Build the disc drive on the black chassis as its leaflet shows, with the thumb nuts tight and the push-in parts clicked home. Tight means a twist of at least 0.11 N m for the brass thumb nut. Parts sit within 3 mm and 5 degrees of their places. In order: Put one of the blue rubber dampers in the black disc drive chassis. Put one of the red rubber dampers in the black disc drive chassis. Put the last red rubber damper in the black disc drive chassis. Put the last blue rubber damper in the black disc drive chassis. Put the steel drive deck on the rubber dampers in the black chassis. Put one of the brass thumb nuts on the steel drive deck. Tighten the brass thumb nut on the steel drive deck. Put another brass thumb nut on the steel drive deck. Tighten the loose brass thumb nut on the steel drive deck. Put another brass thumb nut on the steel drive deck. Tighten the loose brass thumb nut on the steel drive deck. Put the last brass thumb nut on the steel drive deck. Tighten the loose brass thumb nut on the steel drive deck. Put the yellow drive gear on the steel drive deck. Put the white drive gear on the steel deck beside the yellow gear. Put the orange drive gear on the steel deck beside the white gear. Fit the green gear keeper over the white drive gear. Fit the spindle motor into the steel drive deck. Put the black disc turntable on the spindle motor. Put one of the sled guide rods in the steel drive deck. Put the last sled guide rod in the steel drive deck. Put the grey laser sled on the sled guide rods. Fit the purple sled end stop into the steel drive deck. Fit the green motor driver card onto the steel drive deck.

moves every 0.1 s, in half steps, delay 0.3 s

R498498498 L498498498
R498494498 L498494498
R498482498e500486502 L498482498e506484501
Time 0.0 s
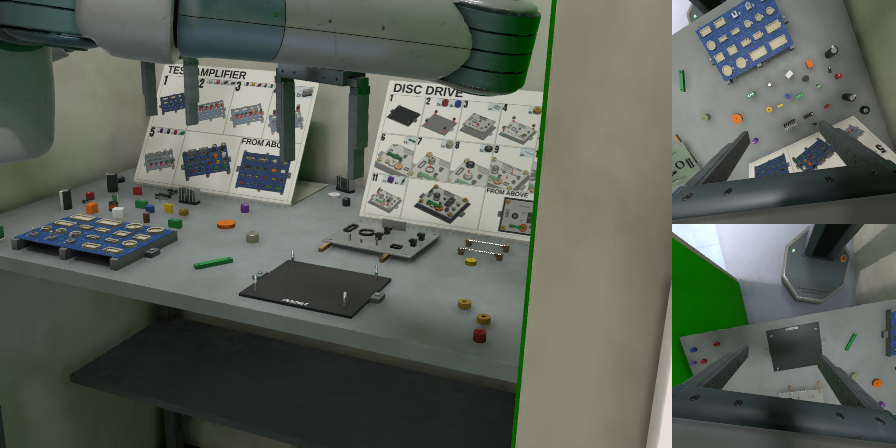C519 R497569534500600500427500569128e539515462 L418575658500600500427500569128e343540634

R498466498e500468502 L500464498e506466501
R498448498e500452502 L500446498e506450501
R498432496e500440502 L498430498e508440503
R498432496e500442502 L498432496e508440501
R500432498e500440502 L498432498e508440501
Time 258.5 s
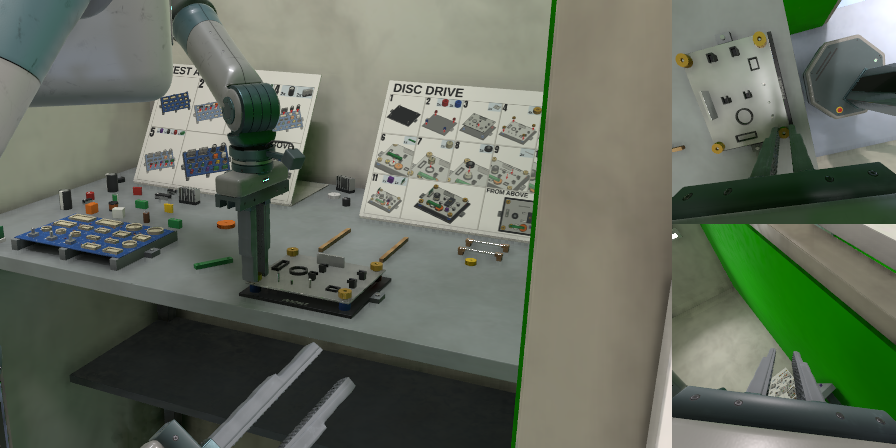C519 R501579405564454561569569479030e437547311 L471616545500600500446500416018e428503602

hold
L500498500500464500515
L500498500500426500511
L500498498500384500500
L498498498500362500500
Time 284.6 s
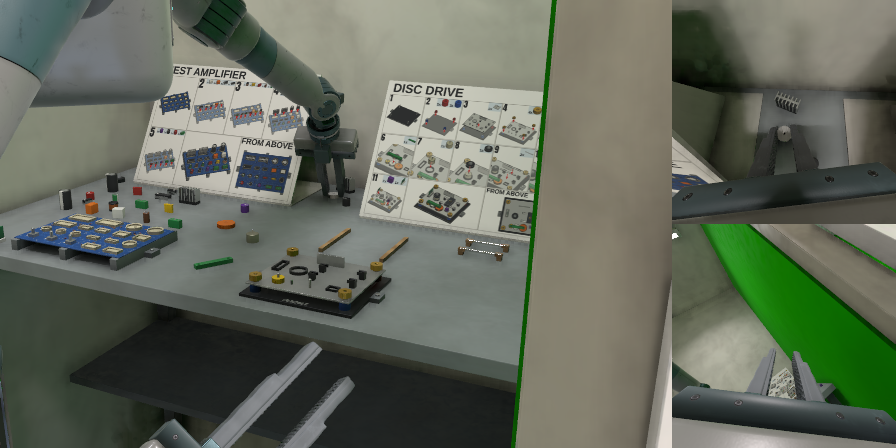C519 R501579405564454561569569479030e437547311 L502621683512587549597500477024e449517594

L497438484498496500500
L493434467496490500500e449436528
L490440437492482499500
L482450406490472499500
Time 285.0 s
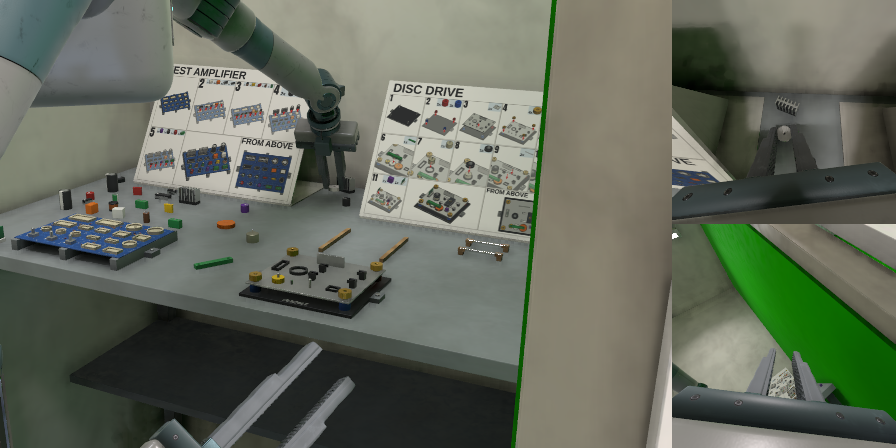C519 R501579405564454561569569479030e437547311 L502615683512586549597500477024e446513597

L477468373488462499500
L473482353486456499500
L472492339486452499500
L471496333486450499500
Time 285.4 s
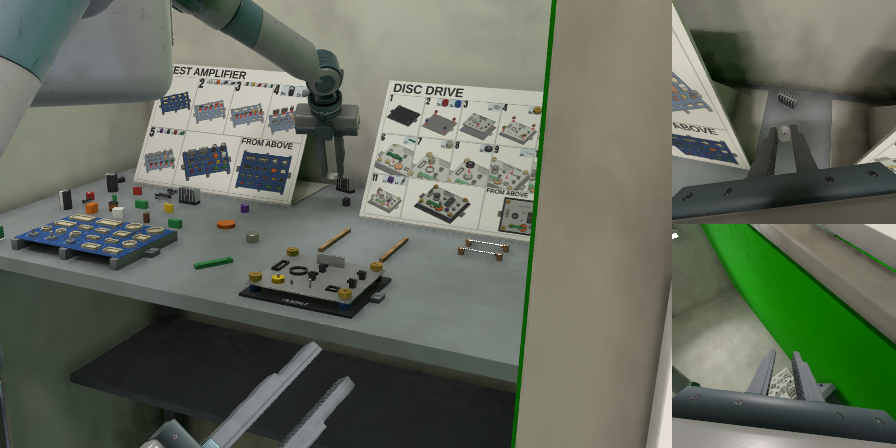C519 R501579405564454561569569479030e437547311 L501607673507588547599499487024e437503601

L471498331488448499500
L471498331490446501500e498500500
L471500329492446503500e508504499
L469500329492446503500e518510498
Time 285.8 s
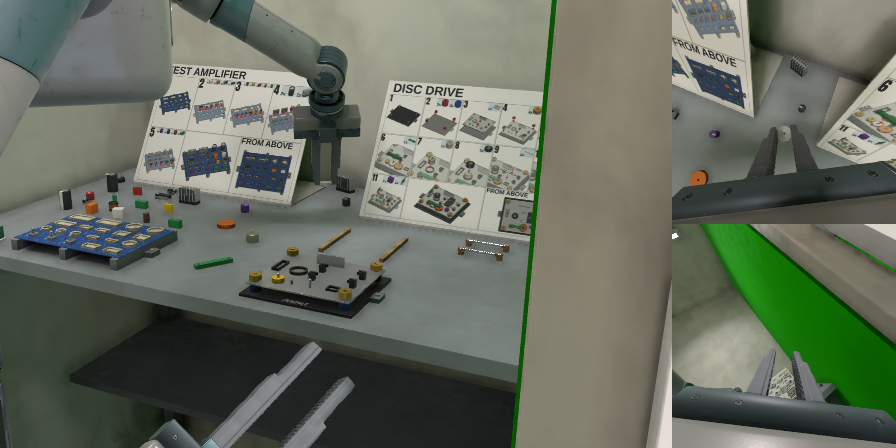C519 R501579405564454561569569479030e437547311 L496605646496591541599497516024e429499603

L469500329493446505500
L469498329495446506500
L471500329497446506500
L471500327499446506500
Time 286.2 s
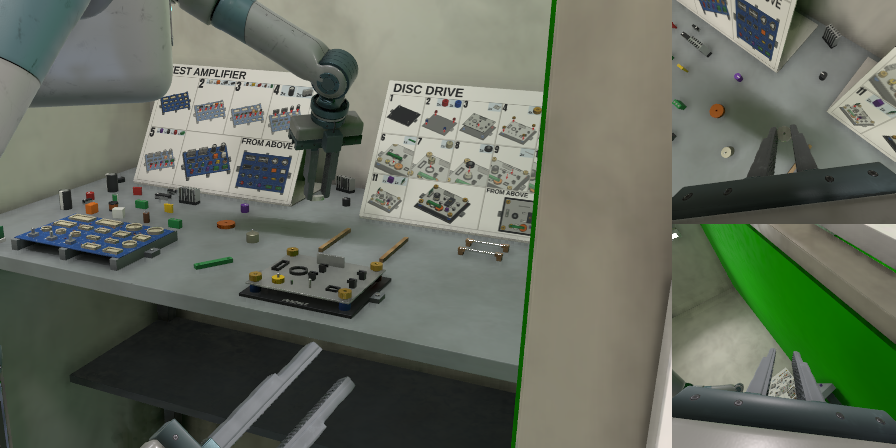C519 R501579405564454561569569479030e437547311 L492606620485593534590499543024e430500603

L471500327499446508500
L471498329501448508500
L469498329503448510500e560550475
L471498329505448510500e565552472
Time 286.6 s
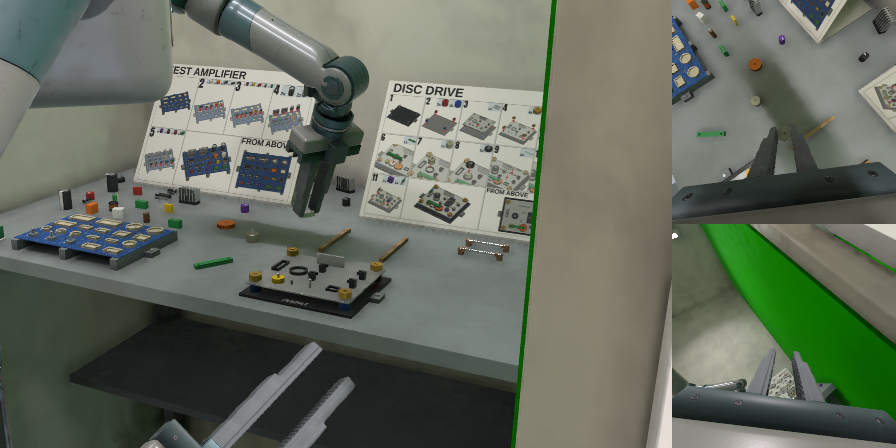C519 R501579405564454561569569479030e437547311 L488606594474592528574501567024e435505601

L471498331505448512500
L471500335507450513500
L473504353507456511500
L477510375507464511500
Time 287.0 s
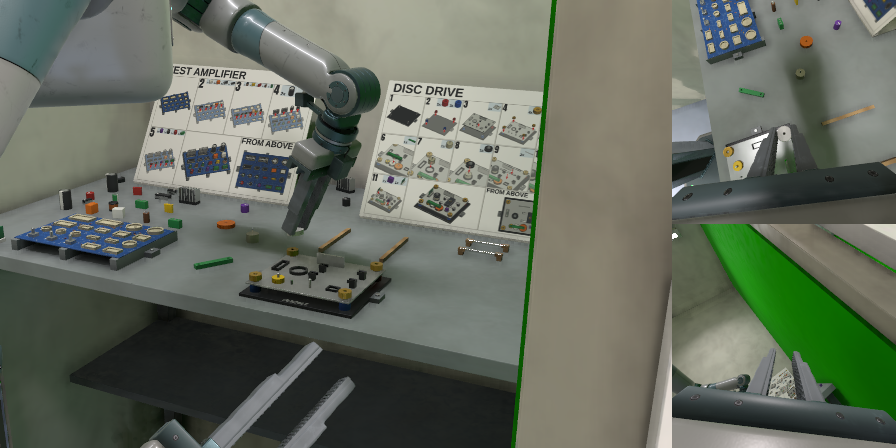C519 R501579405564454561569569479030e437547311 L484605571464591522555502583024e441510598

L482518410505474507500
L489520441504482504500
L493520469
L497514486
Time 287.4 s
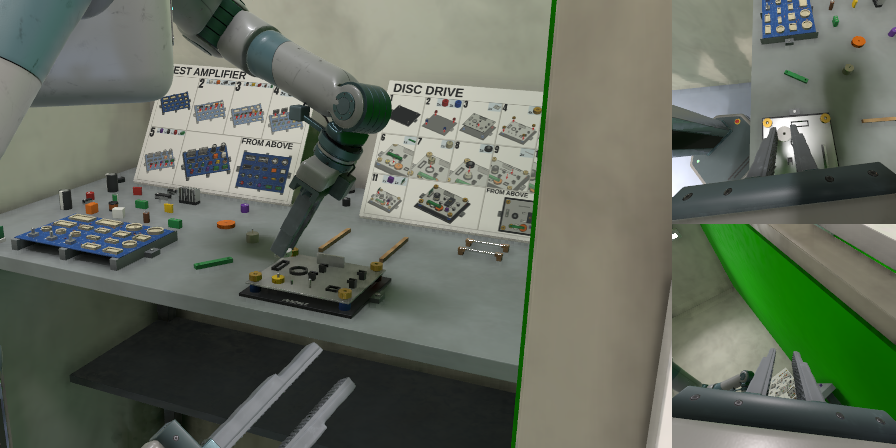C519 R501579405564454561569569479030e437547311 L480606548454587517535500594024e451520592

hold
L498504498
hold
hold
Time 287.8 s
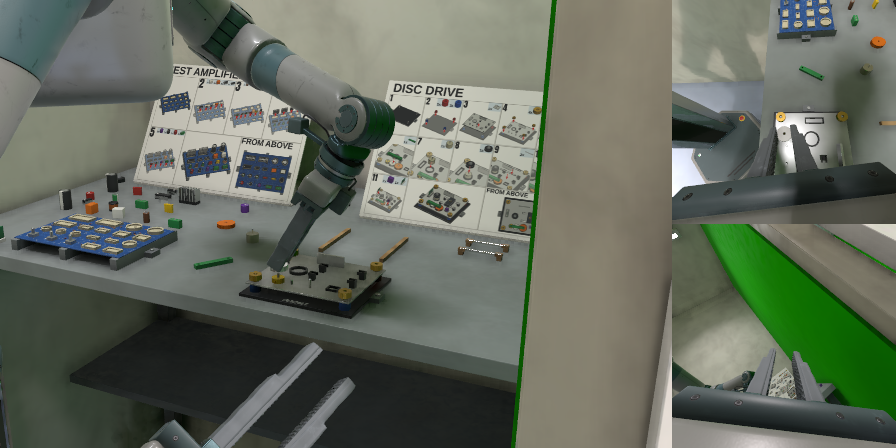C519 R501579405564454561569569479030e437547311 L480609543452586515529500596024e454525589

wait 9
L498500502
hold
hold
hold
L500500498
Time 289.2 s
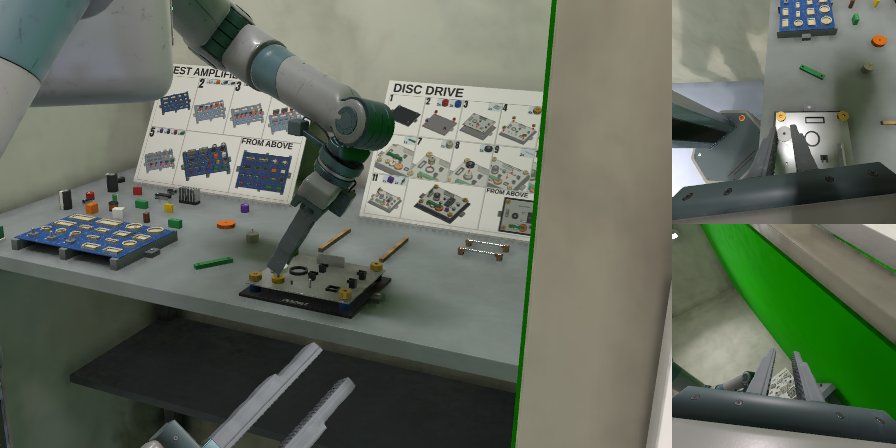C519 R501579405564454561569569479030e437547311 L480610543452587515529500596024e454525589

L504500498
L508500497
L512500495
L512500495
L514500495
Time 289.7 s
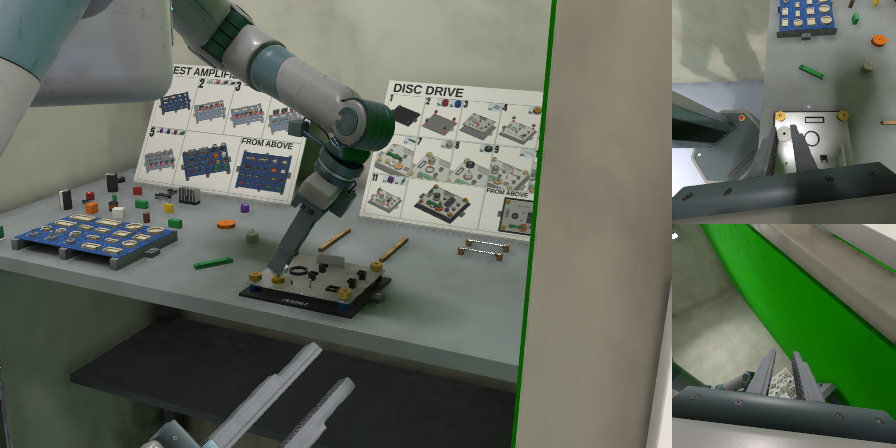C519 R501579405564454561569569479030e437547311 L480610543452587515529500596024e454525589

L514498495
L515500493
L512502495
L510506495
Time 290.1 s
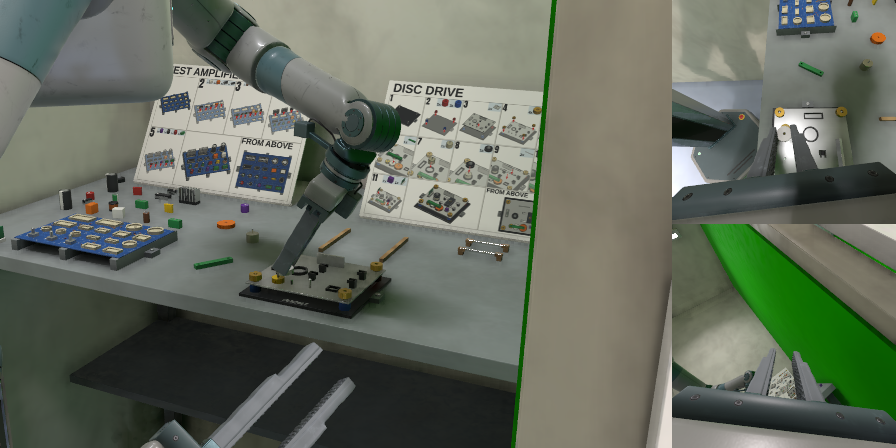C519 R501579405564454561569569479030e437547311 L483610542452587515529500596024e456526588

L506508499
L504508498
L500510498
L498512498
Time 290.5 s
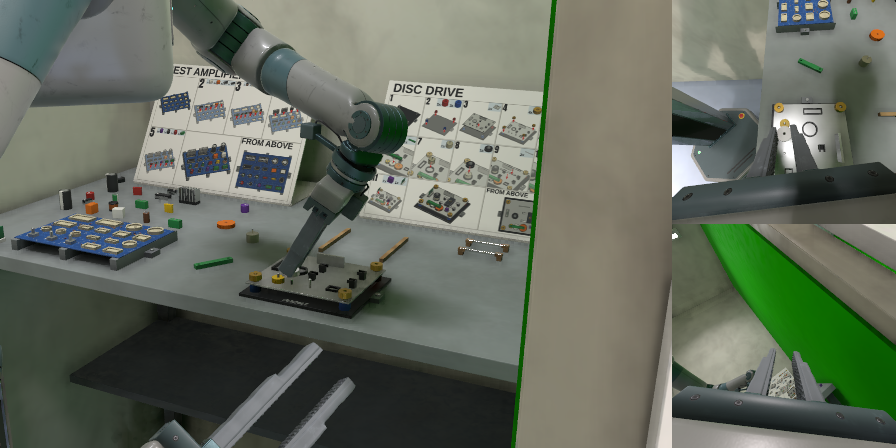C519 R501579405564454561569569479030e437547311 L485611542452586515529500596024e458527587

L498514498
L498514500
L498514500
L500514500
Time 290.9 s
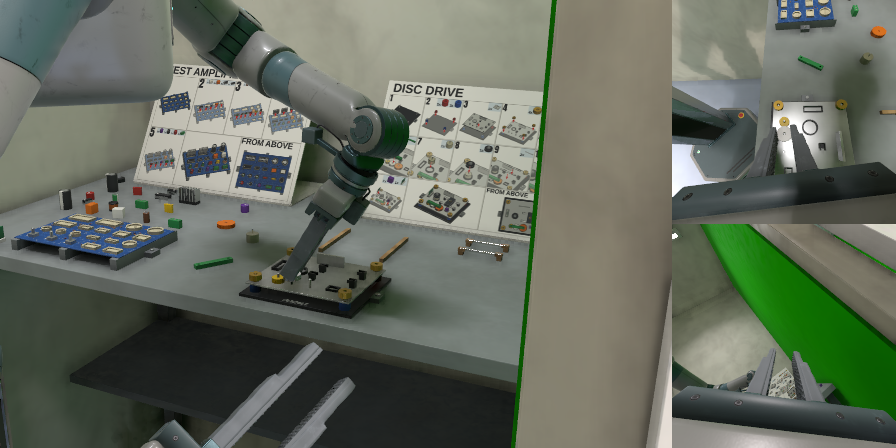C519 R501579405564454561569569479030e437547311 L485613542452586515529500596024e458528586

L500510500
hold
hold
L498498500
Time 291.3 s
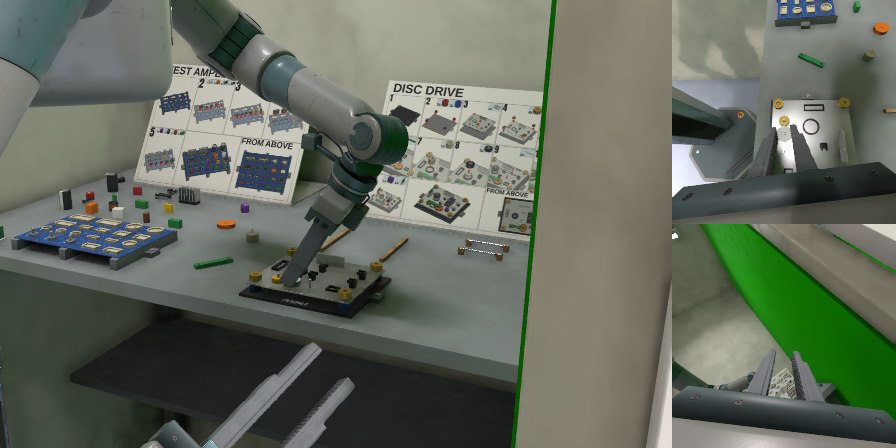C519 R501579405564454561569569479030e437547311 L485615542452586515529500596024e458529585

hold
hold
hold
L498498500500500500500
hold
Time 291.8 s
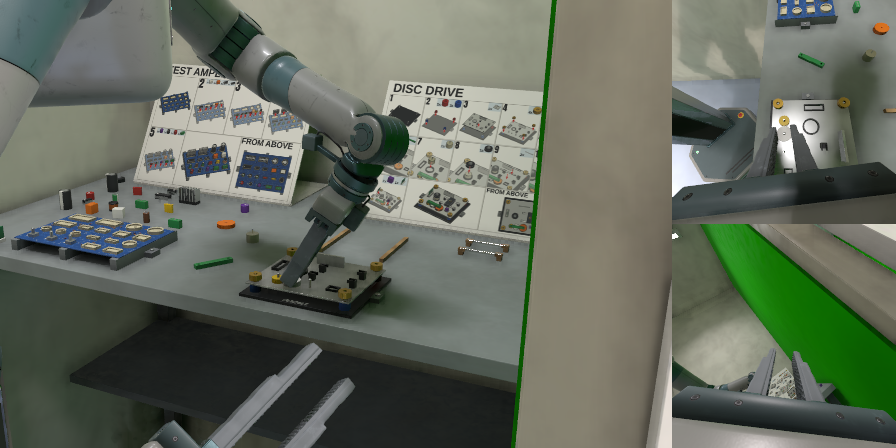C519 R501579405564454561569569479030e437547311 L485615542452586515529500596024e458529585

L500498500500500500515
L500500500500500500508
hold
hold
L498496498
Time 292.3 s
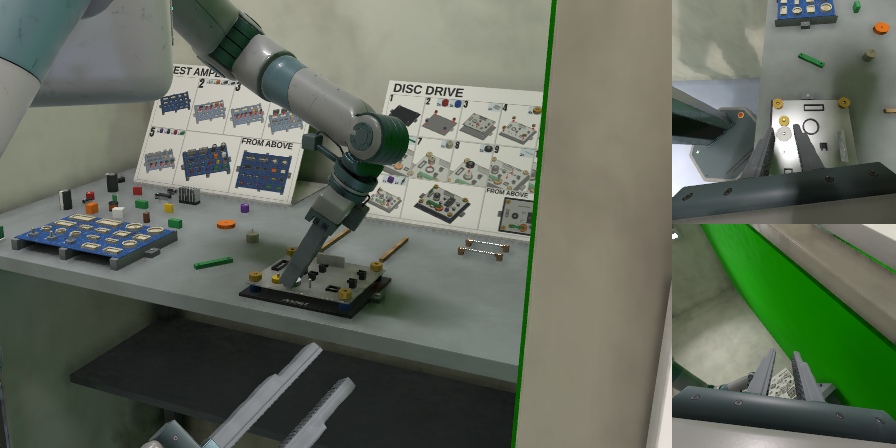C519 R501579405564454561569569479030e437547311 L485615542452586515529500596039e458528585

L498488500
L498476500
L498464502
L493454507498500498500
L488450519496502498500
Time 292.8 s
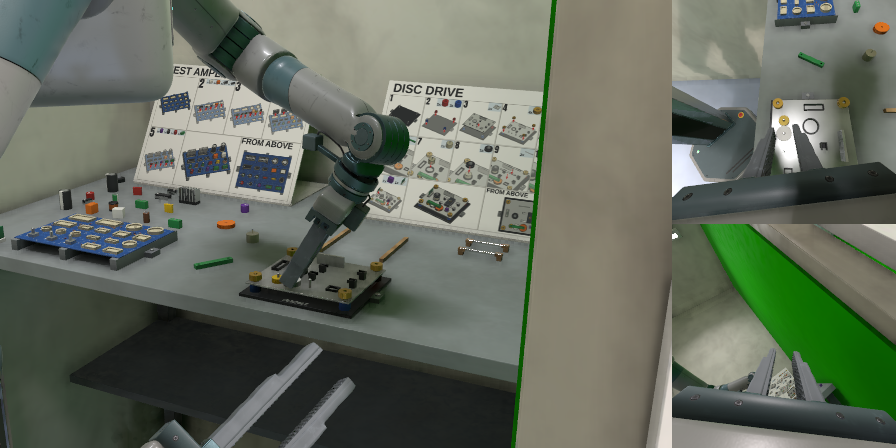C519 R501579405564454561569569479030e437547311 L485614542452586515529500596032e458528586

L480452542495506493516
L468464569491510491500
L457476599489512487500
L447488620487516483500
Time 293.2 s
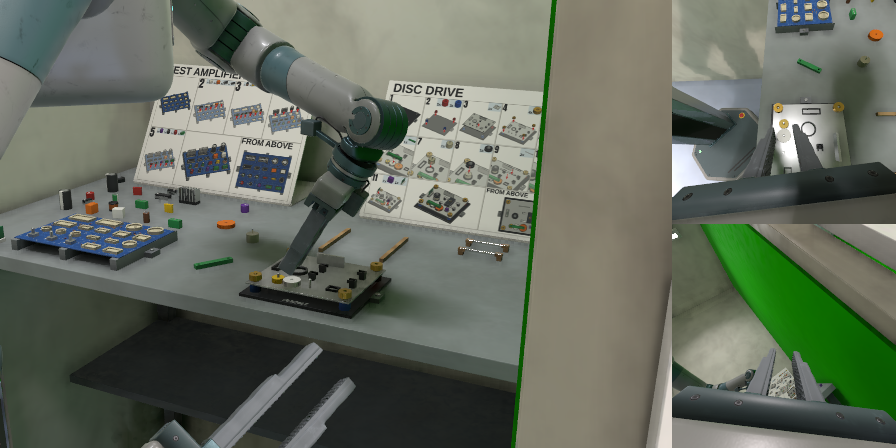C519 R501579405564454561569569479030e437547311 L484608543453587514530501596032e455524589

L442496635486518481500
L439500641486520479500
L437500645486520479500
L437500645486520477500
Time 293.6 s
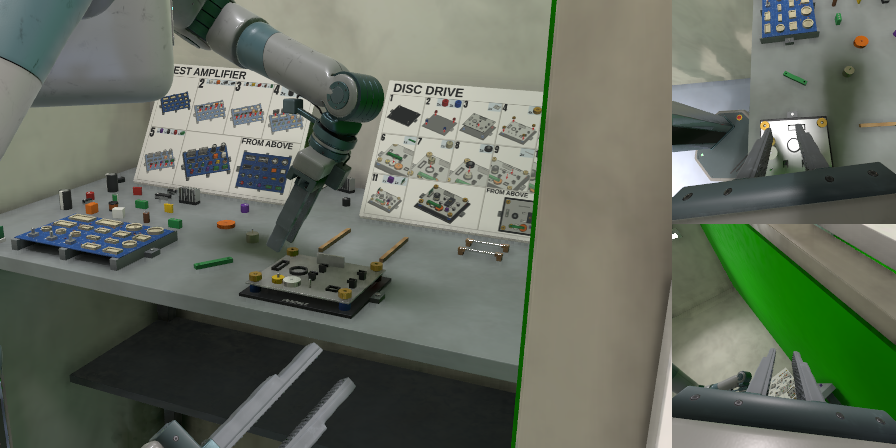C519 R501579405564454561569569479030e437547311 L478604558460591512536504593048e437512598

L439498645488520477500
L439498645488522475500
L439498645490522475500
L437498645490522475500
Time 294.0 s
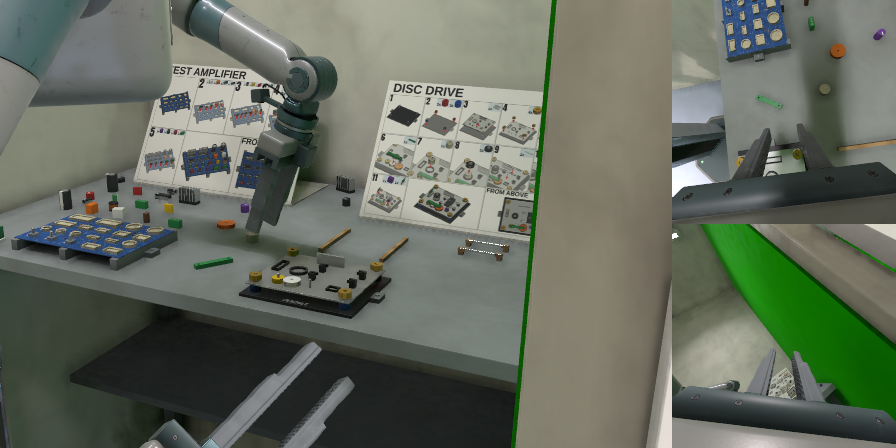C519 R501579405564454561569569479030e437547311 L469605578470595508545507589048e420501602

L439498643492522475500
L439500641492522477500
L446504630494520479500
L454510610496516482500
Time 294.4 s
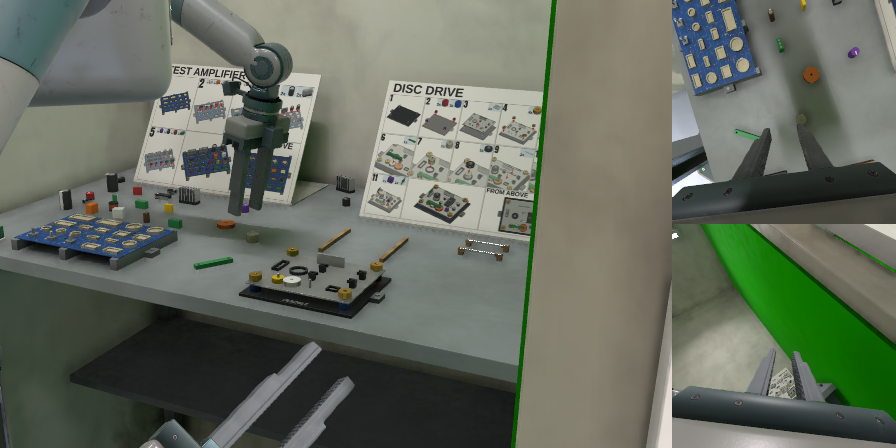C519 R501579405564454561569569479030e437547311 L459605604485599503558506582048e401485602

L464516583497512486500
L475520554499508490500
L487522531
L495520514
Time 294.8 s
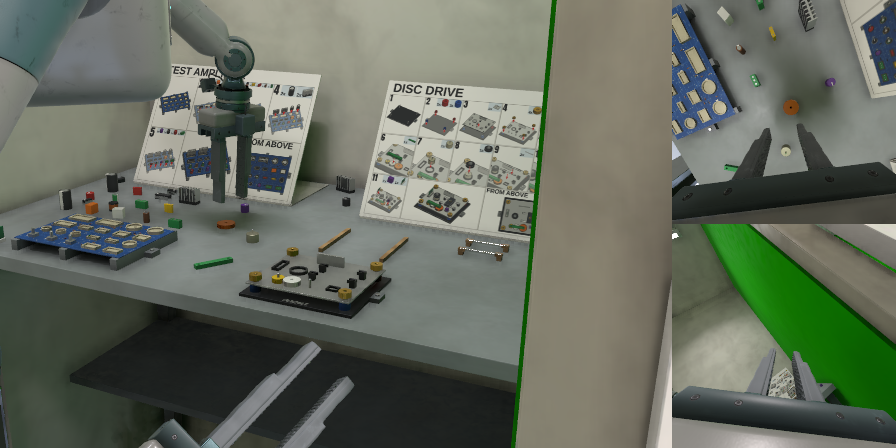C519 R501579405564454561569569479030e437547311 L451606622495600500565503576048e396480601

L498514504
hold
hold
hold
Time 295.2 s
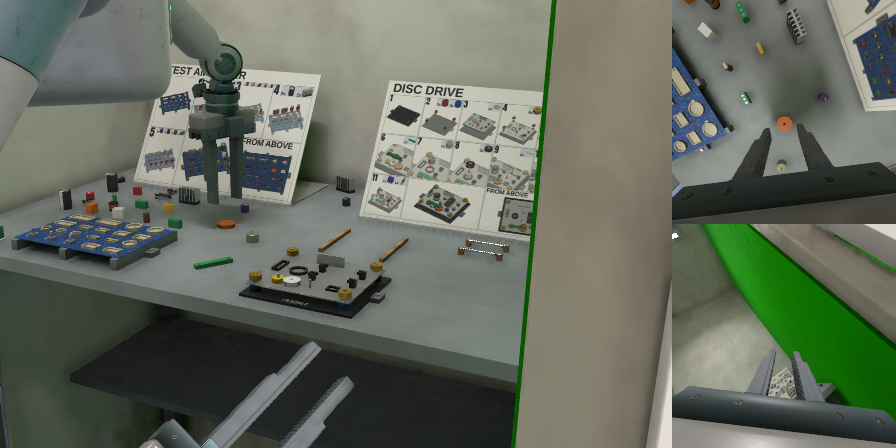C519 R501579405564454561569569479030e437547311 L448610629500600499568501573048e397482601

hold
hold
L500498498
hold
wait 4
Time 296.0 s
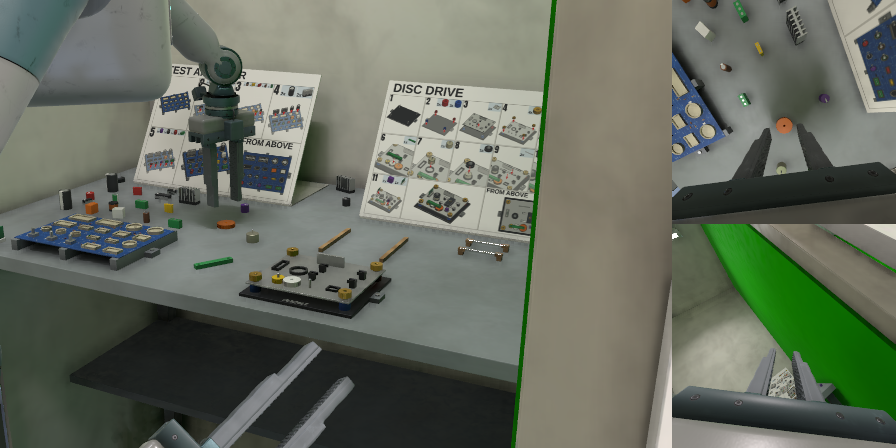C519 R501579405564454561569569479030e437547311 L448611629500600500568501573048e397482601

L500496496
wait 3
L500502498
L500508498
L502524496500502498500
L503538494
L503550494
L500554496
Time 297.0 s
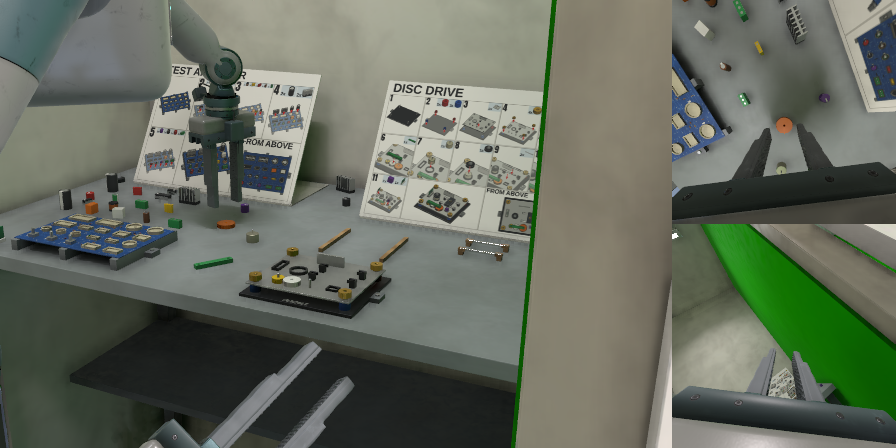C519 R501579405564454561569569479030e437547311 L448612629500600500568500573048e397483601

L500544498
L500530498
L500514498502500500500
hold
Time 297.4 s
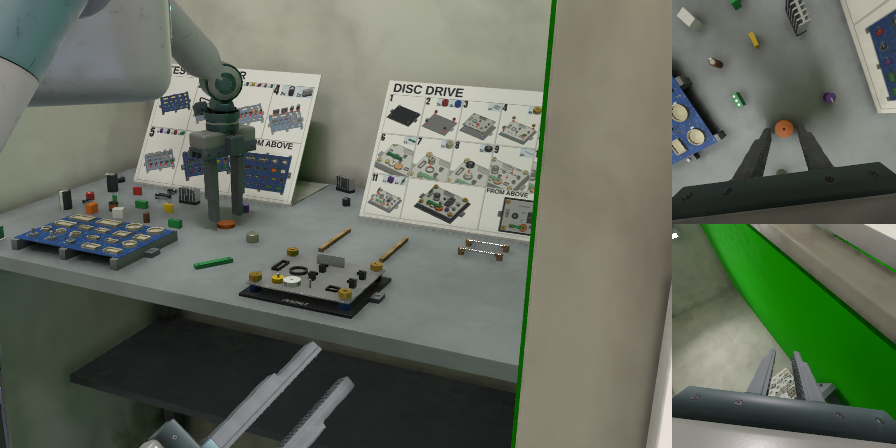C519 R501579405564454561569569479030e437547311 L448620629500600499569500573048e401488602

hold
hold
hold
L500498498500500500460
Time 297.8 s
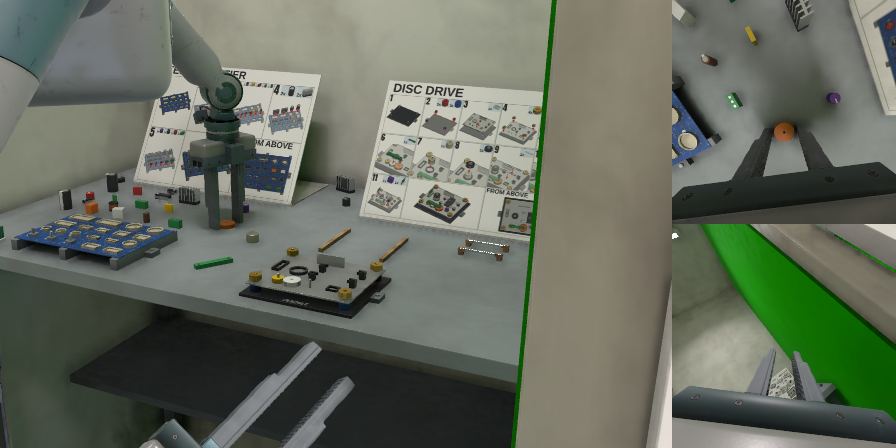C519 R501579405564454561569569479030e437547311 L448622629500600500569500573048e401489602

L500498498500500500460
L500498498500500500466
hold
hold
hold
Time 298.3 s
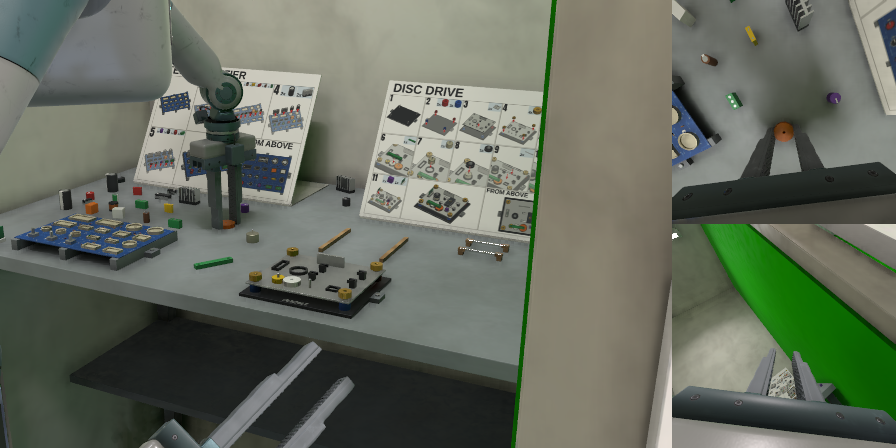C519 R501579405564454561569569479030e437547311 L448622629500600500569500573034e401489602

L500490498
L500480498
L500462498
L500450496
L505438488
L510434475
L522438452
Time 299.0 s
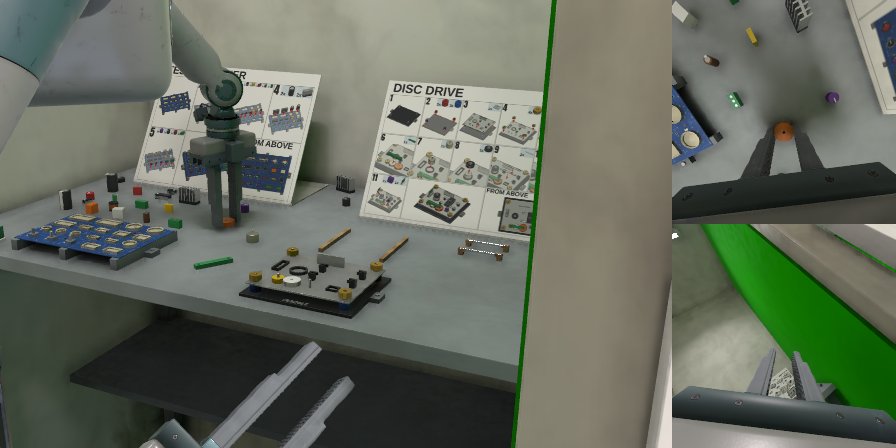C519 R501579405564454561569569479030e437547311 L448620629500600500569500573034e401488602

L535446427
L549462400
L559476379
L568488366
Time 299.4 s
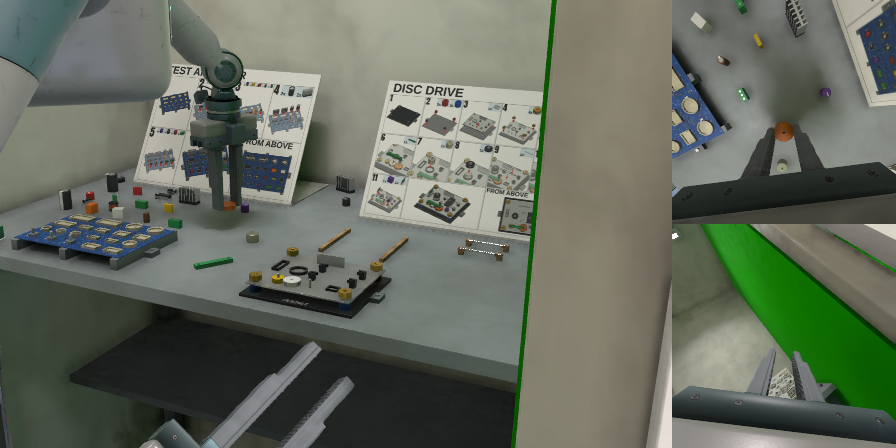C519 R501579405564454561569569479030e437547311 L450611626500600500569500573034e397482601

L571494360500502500500
L571498358
L571498358e549544508
L571498358e560550507
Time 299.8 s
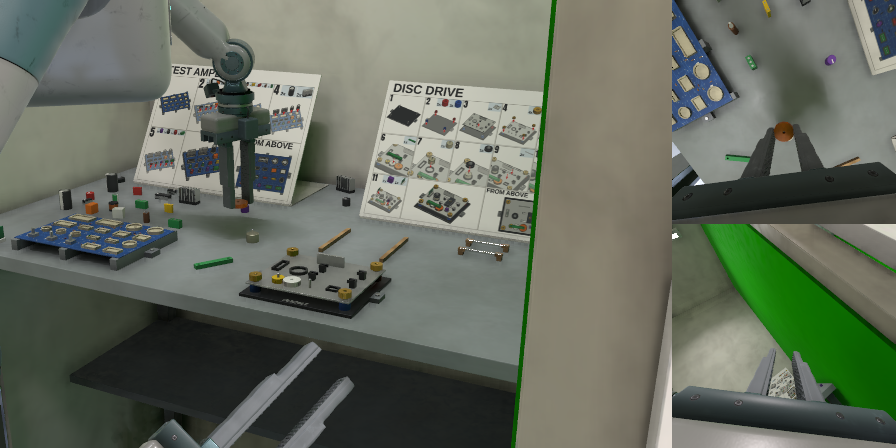C519 R501579405564454561569569479030e437547311 L460606606500600500569500573034e398482601

L573498356498502500500e570556506
L573498352e578570501
L571498356e585578496
L571498358e593582490
